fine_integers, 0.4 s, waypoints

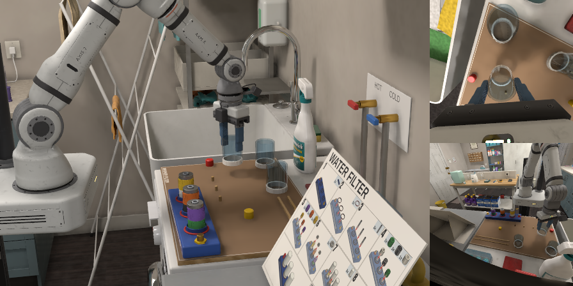R 560 177 103, 0 0 -100, 56 -83 0, 57. Base. Camera 450 -1549 708, 3 94 -33, 100 -5 -3
56017,17716,10315,-30042,-9118,-11,5745,0,0,0

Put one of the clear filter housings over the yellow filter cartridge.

50461,8022,18487,-23364,-21011,-58,4764,30,-5,3
